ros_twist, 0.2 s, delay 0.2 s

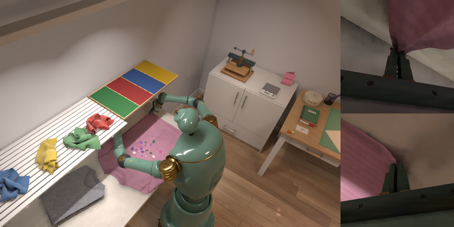R 664 -261 818, 39 31 -87, 69 -72 5, 3. L 770 215 837, 63 30 -71, -52 84 -11, 4. Base. Camera -282 897 2302, 38 -60 -70, -80 -60 8

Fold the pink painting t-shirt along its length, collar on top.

right_twist: {linear: {x: 0.000, y: 0.000, z: 0.000}, angular: {x: 0.00, y: 0.00, z: 0.00}}
right_gripper: {position: 0.004}
left_twist: {linear: {x: 0.000, y: 0.000, z: 0.000}, angular: {x: 0.00, y: 0.00, z: 0.00}}
left_gripper: {position: 0.006}
cmd_vel: {linear: {x: 0.000, y: 0.000}, angular: {z: 0.00}}
